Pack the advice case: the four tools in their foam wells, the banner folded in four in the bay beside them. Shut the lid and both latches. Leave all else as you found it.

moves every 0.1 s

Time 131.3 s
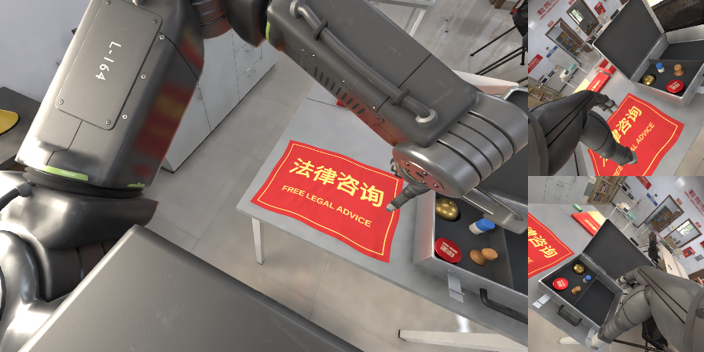C554 R632552252500600500542500591081t513490603i518589604m503589605r489590602l476588586e608542166 L558577300500600500433500426070t512502604i520420605m506420605r492466555l482468550e479510319 E524554

E403484
E403484
E424487
hold
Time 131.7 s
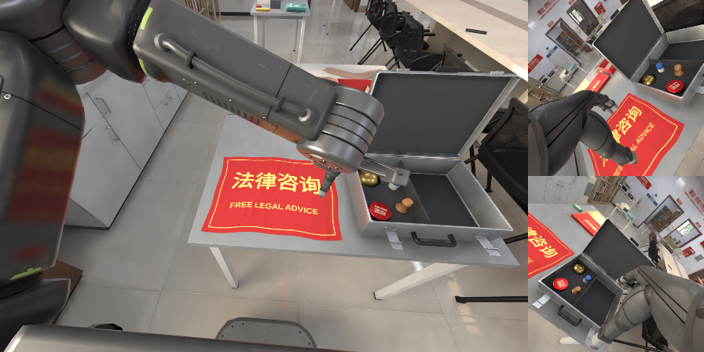C550 R615553299500600500505500600081t513490603i518589604m503589605r489590602l476588586e625543210 L528578315500600500465500406070t512502604i520420605m506420605r492466555l482468550e448511304 E502550

hold
hold
hold
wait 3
R489503504t500505501i500495501m500495500r500495500l500497502 L492502504500499500500t501495500i499506500m500506500
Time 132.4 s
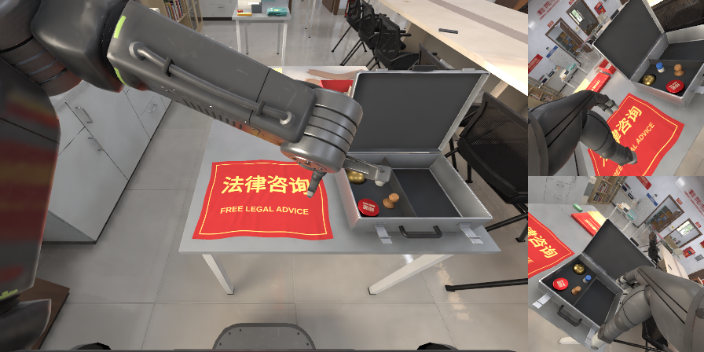C550 R612553304500600500501500600081t513490603i518589604m503589605r489590602l476588586e625543215 L525578316500600500469500405070t512502604i520420605m506420605r492466555l482468550e445511302 E500550

R478507509t500510501i500490501m500489500r500489500l500492504e501493508 L483505511500498500500t501490500i499512500m500511500
R465514516t500511501i500487501m500488500r500488500l500491504e501486514 L473508519500497500500t500488500i500513500m500512500
R455520521t500512500i500489500m500488500r500488500l501491504e502484519 L466511525500496500500t500489500i500512500m500512500
R449524525t500511500i500489500m500488500r500488500l501492502e503485528 L462514527500496500500t500490500i500505500m500505500
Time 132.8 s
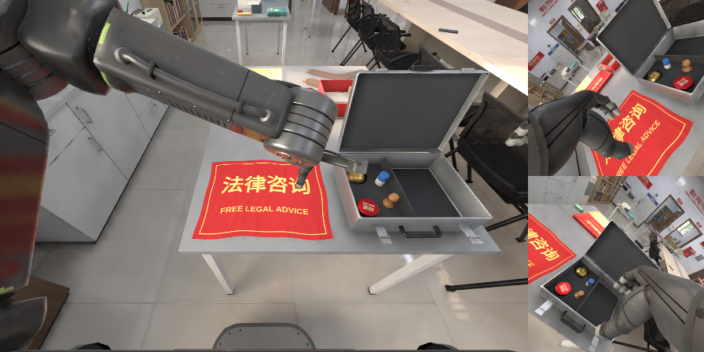C550 R604557308500600499501501600061t513502605i518575606m503576605r490577602l476578590e626540219 L518580322500600500472500404044t513490605i520434605m505433605r492466555l482468550e439513303 E500550

R447526527t500511500i500489500m500488500r500488500l500489501e505497541 L461516528500496500500t500497500i500505500m500505500
R447529529t500507500i500493500r500493500 L461518529500495500500t500497500
R450530529t500510499m500498499r500496500l500494500 L462519530501495500500i500502500m500502500
R457528527501501501500t500500499i500498500m500498500r500498500l500498500e502542561 L466518527501495500500t500492499i500504500m500504500r500500499l500499499
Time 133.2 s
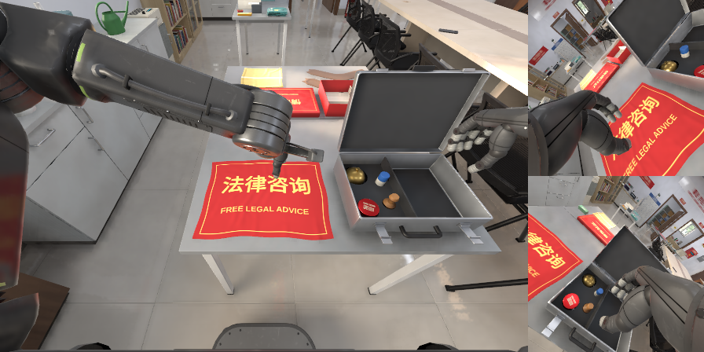C550 R588566317501600499501501600039t513513604i518565606m503565605r490566602l477567591e628543234 L507586331501600500477500403034t513485605i520438605m505437605r492466555l482468550e429518303 E500550

R464524524t500503500i500497500m500497500r500497500l500497500e498537554 L470516523t500499500i500501500m500501500r500500501l500499500
R469521521t501510499i500493499m500496500e495518542 L473513519500497500500i500499500e487508499
R468521522t500501501i500498500m500499500e493510540 L472514520500497500500t500502500l500500501e482511498
R465524527t500505499i500496499m500498499e491506544 L468516525500496500500m500499500
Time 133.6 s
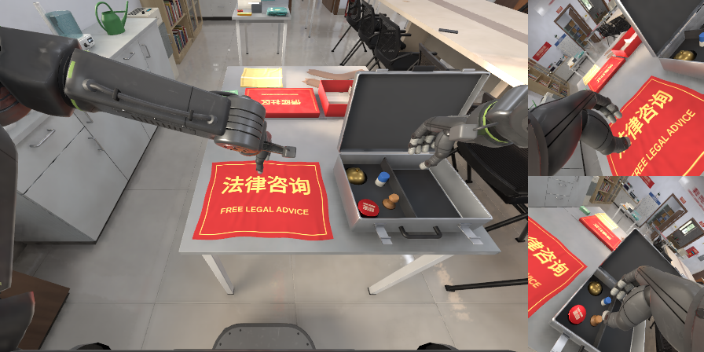C550 R577574325499600499502501600029t513520604i518560605m503562605r490563602l477564591e627552249 L498591338500600500481500402032t513483604i520438605m505439605r492466556l482467550e422521303 E500550

R462530533t499497500i500502500m500499500e486505550 L465520530500495500500
R461534538e483503551 L463524534500494500500
R463537540t500497501m500500501e482500548 L462527535501495500500
R467539540 L461528536501495500500
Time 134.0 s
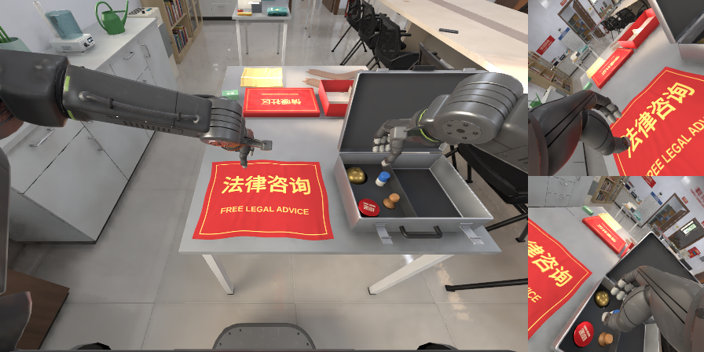C550 R566584337500600499501501600032t512517604i518562605m503562605r490563602l477564591e623553265 L487598349501600499486500401033t513483604i520438605m505438605r492466556l482467550e417526302 E500550

R470540541 L461528537501495500500
R471541543 L462528538501496500500
R473541547 L463528539501496500500
R477540550 L464528539e497520504
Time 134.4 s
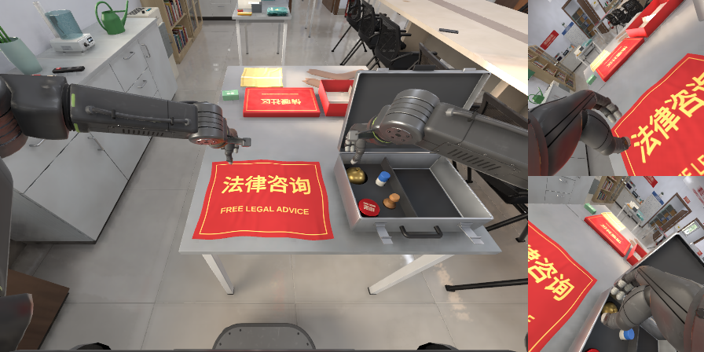C550 R557596351500600499501501600033t513517605i518562605m503562605r490563602l477564591e615556279 L476607361501600500490500400033t513483604i520438605m505438605r492466556l482467550e412533302 E500550

R481540551 L466528537501497500500
R484541550 L468528535501497500500
R486543548 L470529533501496500500
R488545545 L472531531
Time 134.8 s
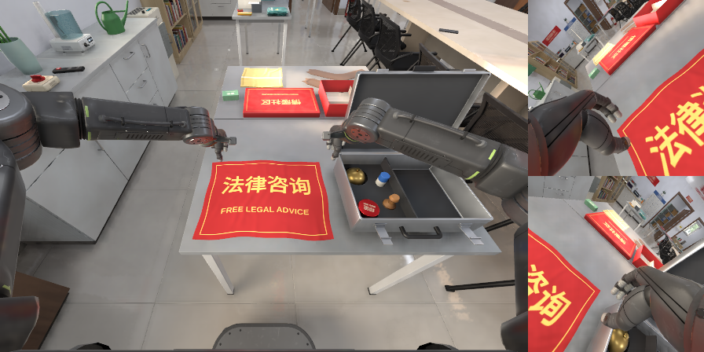C550 R551610367500600499501501600033t513517605i518562605m503562606r490563602l477564591e605562290 L466617373501600500494500400033t513483604i520438605m505438605r492466556l482467550e412540303 E500550

R491548542 L475534529501497500500e508534508
R494551538 L478538527501497500500e510536508
R497555532 L481543523501497500500
R501558526 L484546520
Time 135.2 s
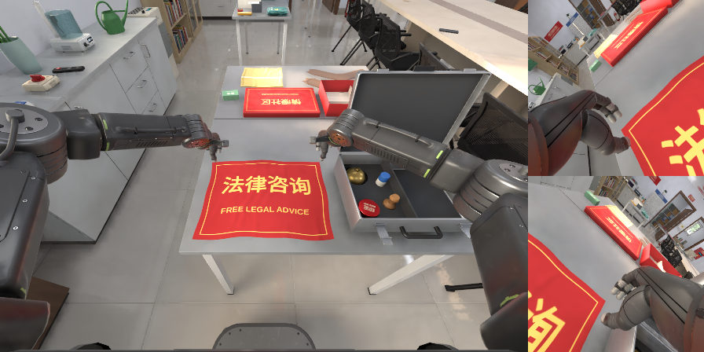C550 R549625380500600499501501600033t513517605i518562605m503562606r490563602l477564591e594569297 L458628382501600500497500400033t513483604i520438605m505438605r492466556l482467550e415550305 E500550

R503555518 L488544515
R503546511 L494537510
R502532505 L497526505
R502519501 L500514502
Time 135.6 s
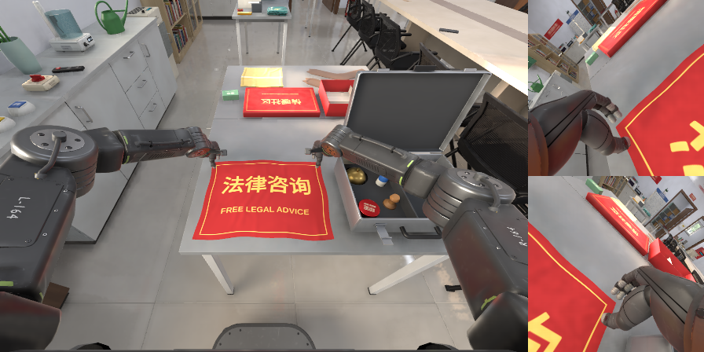C550 R549640385500600499501501600033t513517605i518562605m503562605r490563602l477564591e586576298 L455641386501600500498500400033t513483604i520438605m505438605r492466556l482467550e419560306 E500550

hold
hold
hold
hold
